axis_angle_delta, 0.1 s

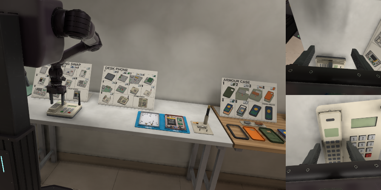R 368 82 838, 0 0 -100, 9 -100 0, 64. L 347 307 922, 3 -31 -95, 99 11 0, 90. Base. Camera -756 -647 1400, 93 13 -34, 18 -98 9

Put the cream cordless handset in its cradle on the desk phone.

right position: 0.0 0.1 2.7; rotation: -0.31 0.94 0.11 0.1; gripper: 9.0
left position: 0.0 0.0 0.0
base: 0.0 0.0 0.0
